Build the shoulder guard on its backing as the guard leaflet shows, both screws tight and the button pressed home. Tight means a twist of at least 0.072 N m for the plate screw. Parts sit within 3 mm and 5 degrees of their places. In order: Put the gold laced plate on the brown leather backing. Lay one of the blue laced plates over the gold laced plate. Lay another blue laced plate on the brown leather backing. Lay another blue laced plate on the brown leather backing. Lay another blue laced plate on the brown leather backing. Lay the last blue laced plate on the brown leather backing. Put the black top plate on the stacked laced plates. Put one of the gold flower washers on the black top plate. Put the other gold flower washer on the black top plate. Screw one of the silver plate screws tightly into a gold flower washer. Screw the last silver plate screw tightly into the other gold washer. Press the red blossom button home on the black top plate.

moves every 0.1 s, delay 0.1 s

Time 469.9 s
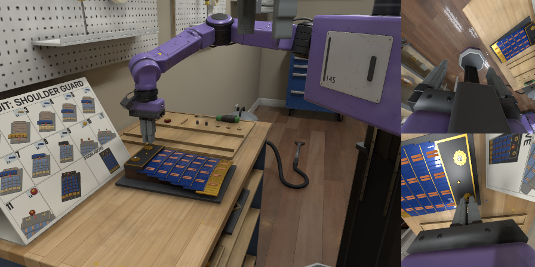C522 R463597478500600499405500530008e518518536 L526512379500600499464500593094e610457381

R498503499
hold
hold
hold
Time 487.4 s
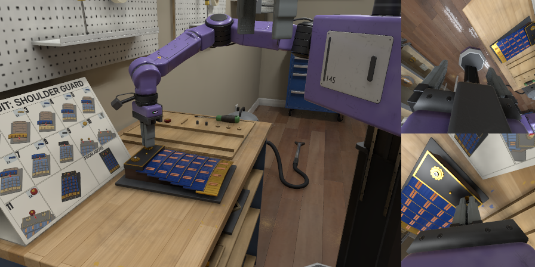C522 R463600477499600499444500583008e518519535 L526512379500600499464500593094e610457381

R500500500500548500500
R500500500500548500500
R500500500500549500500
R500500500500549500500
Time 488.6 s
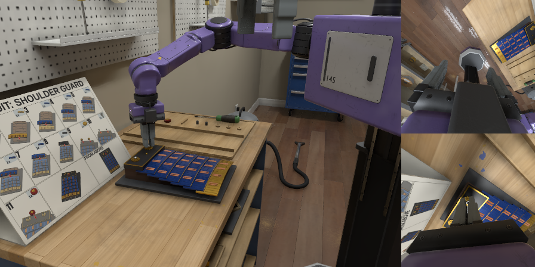C522 R463600476499600501593501536008e518521535 L526512380500600499464500593094e610457381

R500500500500548500500
R500500500500549500500
R500500500500548501500
R500500500500548500500
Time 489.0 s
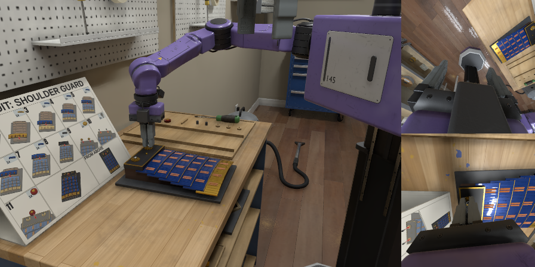C522 R463600476500600502597501477008e518522536 L526512379500600499464500593094e610457381

R500500500500539500500
R500500500499524500500
hold
hold
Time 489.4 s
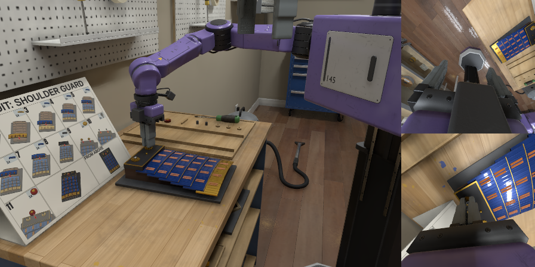C522 R463600476500600501579501439008e518523536 L526512379500600499464500593094e610457381

hold
hold
R500500500500500500515
R500500500500500500507
hold
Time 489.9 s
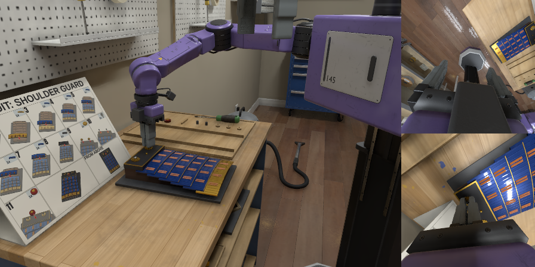C522 R463600476500600501579501439022e518523536 L526512379500600499464500593094e610457381

hold
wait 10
R500500500500493500500
R500500500500481500500
R500500500500469500500
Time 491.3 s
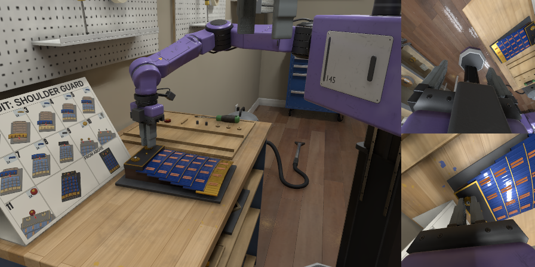C522 R463600476500600501582501442015e518523536 L526512379500600499464500593094e610457381

R500499500500464500500
R500499499500462500500
R500500499500462500500
R501500499500462500500
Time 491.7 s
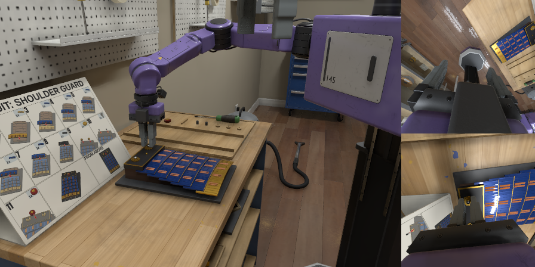C522 R463600476500600501598501482015e518522536 L526512379500600499464500593094e610457381

R500500500500463500500
R500499500501463500500
R500500501501463500500
R501500500500462500500
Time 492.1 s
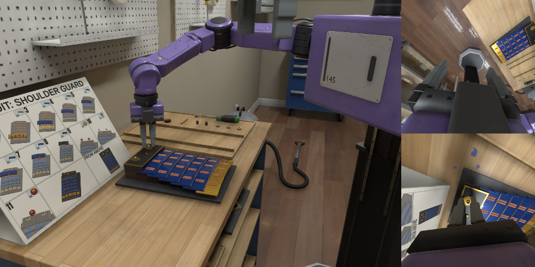C522 R463600476499600501596501528015e518521536 L526512380500600499464500593094e610457381

R501500500500462500500
R500500500500463500500
R500500501500463500500
R499500501500463500500
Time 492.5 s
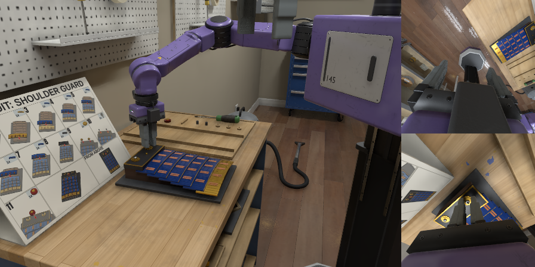C522 R464600477499600501573500568015e518520535 L526512380500600499464500593094e610457381

R499499500500462500500
R500499499500462500500
R500500499500462500500
R501500500501463500500
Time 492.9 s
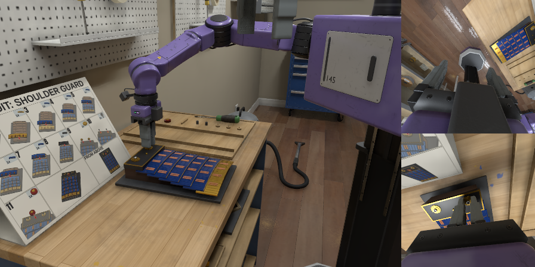C522 R463600477499600500535500594015e518519535 L526512379500600499464500593094e610457381

R500500500501463500500
R501500500500463500500
R500500500500462500500
R500500500500462500500
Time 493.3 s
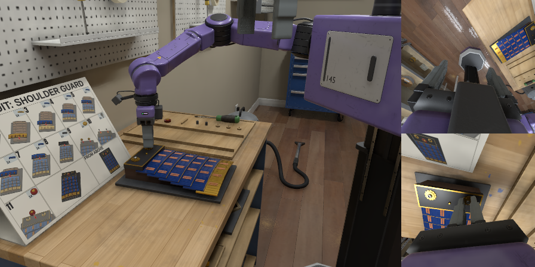C522 R463600477499600500489500599015e518518534 L526512379500600499464500593094e610457381

R500500500500462500500
R500500500500463500500
R500500500500463500500
R500499500500463500500
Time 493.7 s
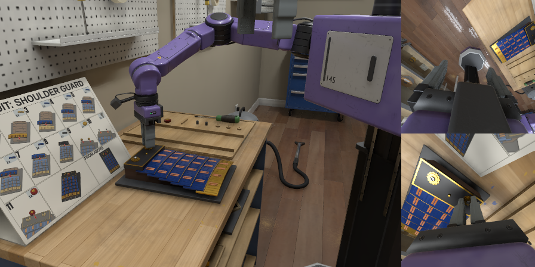C522 R463600477499600500446500584015e518518534 L526512379500600499464500593094e610457381

R500500500500469500500
hold
R500500500500493500500
hold
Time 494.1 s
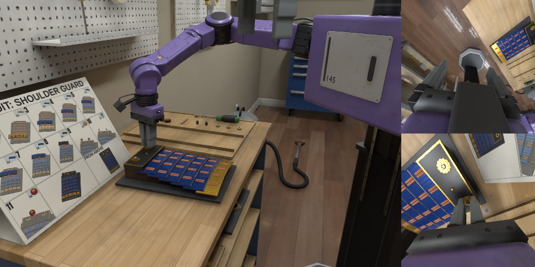C522 R463600477499600499421500562015e518517534 L526512379500600499464500593094e610457381

hold
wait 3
R500500500500500500496
hold
R500500500500500500497
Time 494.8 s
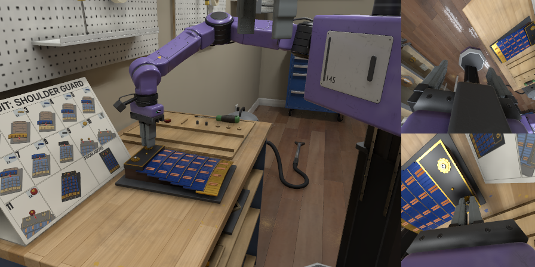C522 R463600477499600499421500561011e518517534 L526512379500600499464500593094e610457381

hold
R500500500500500500497
hold
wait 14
R500500500500509500500
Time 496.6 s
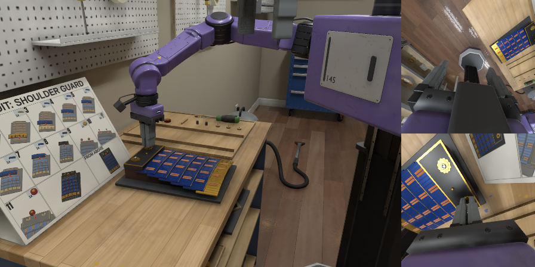C522 R463600477499600499421500561008e518517534 L526512379500600499464500593094e610457381

R500500500500524500500
R500500500500538500500
R500500500500545500500
R500500500500547500500
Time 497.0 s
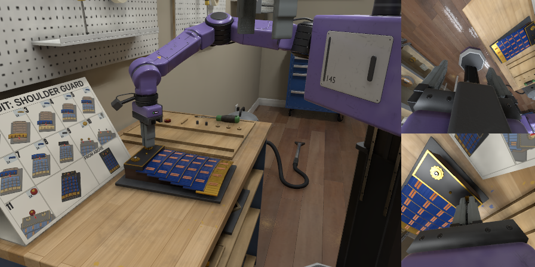C522 R463600477499600500443500582008e518517534 L526512380500600499464500593094e610457381

R500500500500547500500
R500500500500547500500
R500500500500547500500
R500500500500547500500
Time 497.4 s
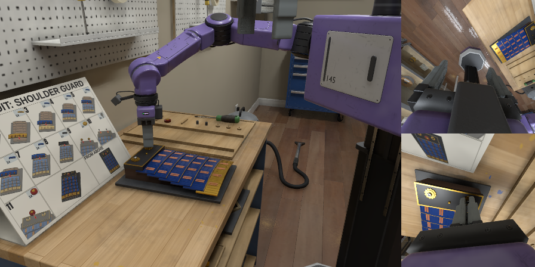C522 R463600477499600500497500600008e518518534 L526512379500600499464500593094e610457381

R500500500500547500500
R500500500500547501500
R500500500500547501500
R500500500500539500500
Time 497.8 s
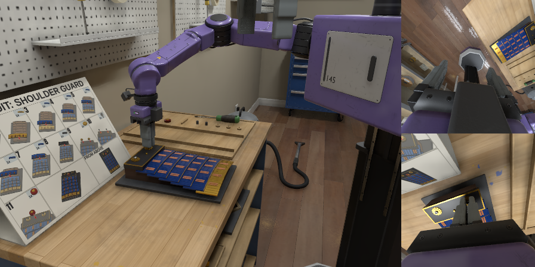C522 R463600477499600501553500585008e518519534 L526512379500600499464500593094e610457381

R500500500499523500500
hold
hold
R500500500500500500500
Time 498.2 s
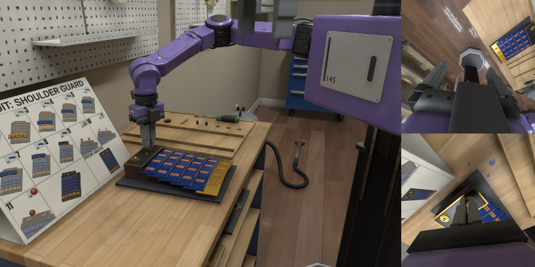C522 R463600477499600500574501567008e518519535 L526512380500600499464500593094e610457381

hold
R500500500500500500507
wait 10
R500500500500500500496
hold
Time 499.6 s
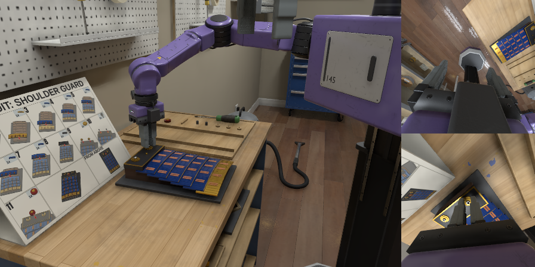C522 R463600477499600500574501567015e518519535 L526512379500600499464500593094e610457381

hold
R500499500500500500497
hold
hold
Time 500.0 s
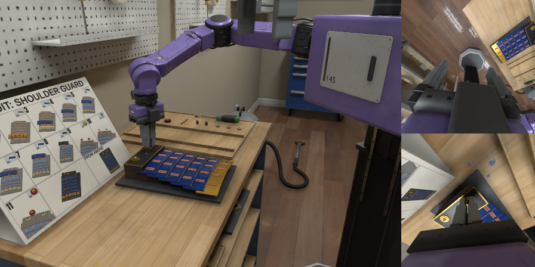C522 R463600477499600500574501567008e518519535 L526512379500600499464500593094e610457381

hold
R500499500500500500497
R500499500500500500506
hold
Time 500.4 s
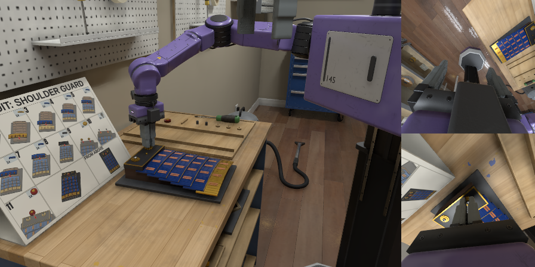C522 R463600477499600500574500567008e518519535 L526512379500600499464500593094e610457381

hold
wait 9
R500499500500504500500
R500499500500510500500
R500499500500515500500
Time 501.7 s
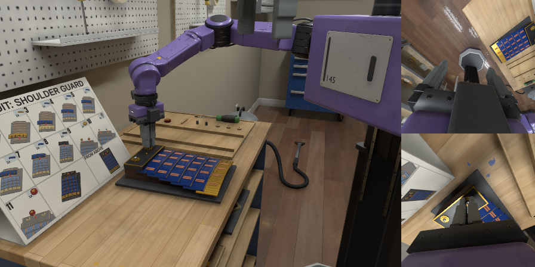C522 R463600477499600500576500565008e518519535 L526512379500600499464500593094e610457381

R500499500500518500500
R500499500500519500500
R500499500500519500500
R500499500500519500500
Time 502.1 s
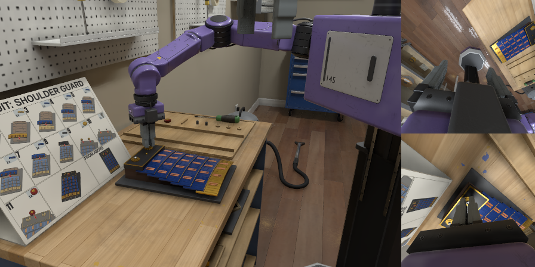C522 R463600477499600501588500548008e518520535 L526512379500600499464500593094e610457381

R500499500500519500500
R500499500500519500500
R500499500500518501500
R500499500500518501500
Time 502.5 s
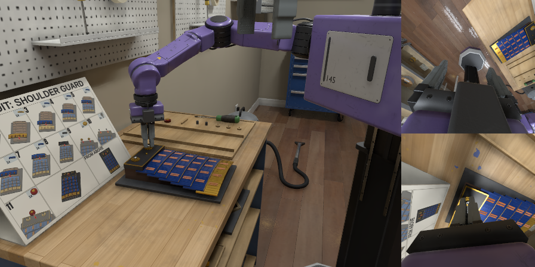C522 R463600476500600501597500526008e518520535 L526512379500600499464500593094e610457381

R500499500500518500500
R500499500500519500500
R500500500500519500500
R500500500500519500500
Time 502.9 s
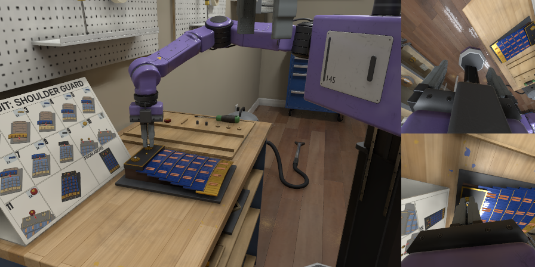C522 R463600476500600501600500503008e518520535 L526512379500600499464500593094e610457381

R500500500500519500500
R500500500500519500500
R500500500500518500500
R500500500500515500500
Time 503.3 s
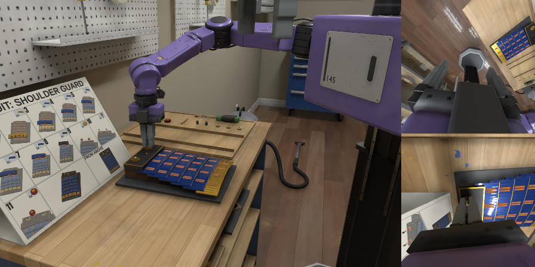C522 R463600476500600501598501479008e518521535 L526512379500600499464500593094e610457381

hold
hold
hold
R500500500500500500515
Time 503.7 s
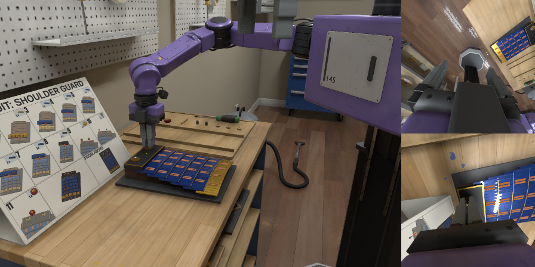C522 R463600476500600501595500469008e518521535 L526512379500600499464500593094e610457381

R500500500500500500507
hold
hold
hold
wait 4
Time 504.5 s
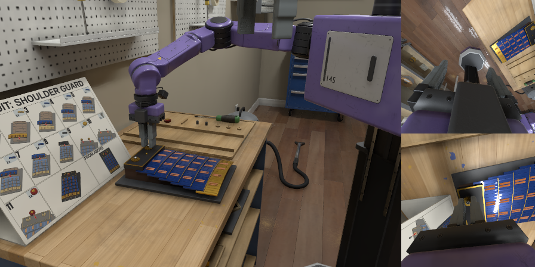C522 R463600476500600501595500469015e518521535 L526512379500600499464500593094e610457381

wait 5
R500500500500493500500
R500500500500481500500
R500500500500469500500
R500500500500464500500
R500500500500462500500
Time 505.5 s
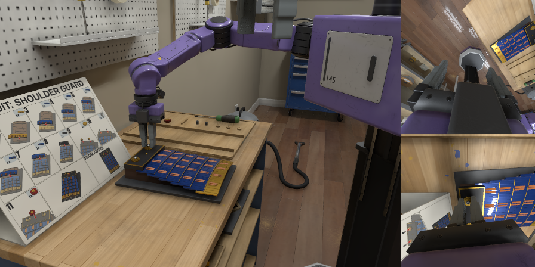C522 R463600476500600501599500488015e518520535 L526512379500600499464500593094e610457381

R500499500500462500500
R500499499500462500500
R500499499500463500500
R501500500500463500500
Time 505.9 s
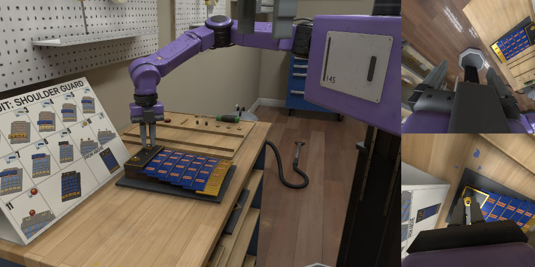C522 R463600476499600501594500534015e518520535 L526512379500600499464500593094e610457381

R501500500500463500500
R500500500500462500500
R500500500500462500500
R500500500500462500500
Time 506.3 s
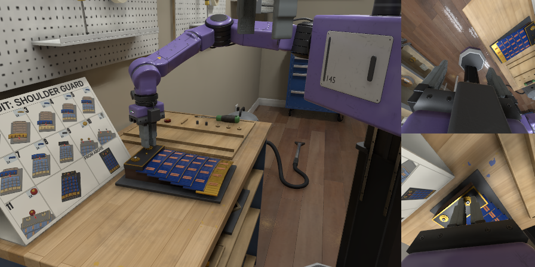C522 R464600477499600500569500572015e518519535 L526512379500600499464500593094e610457381

R500500500500463500500
R500500499500463500500
R500499500500463500500
R500499500500462500500
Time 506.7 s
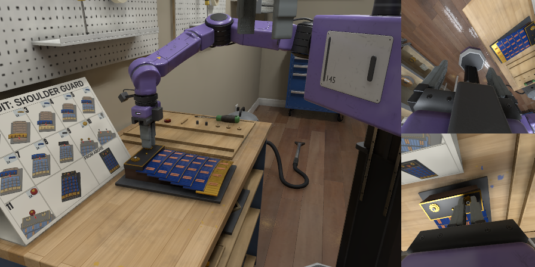C522 R463600477499600500529500596015e518518534 L526512379500600499464500593094e610457381

R500499500500462500500
R500500500500462500500
R500500500500463500500
R500500501500463500500
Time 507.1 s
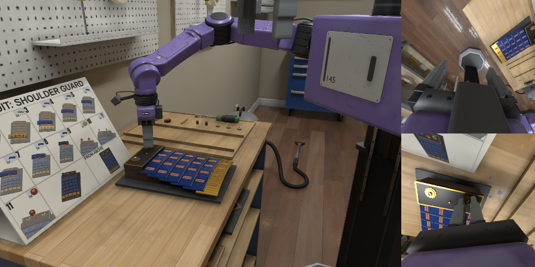C522 R463600477499600500483500599015e518517534 L526512379500600499464500593094e610457381

R500500501500463500500
R500500500500462500500
R500500500500462500500
R500500500500462500500
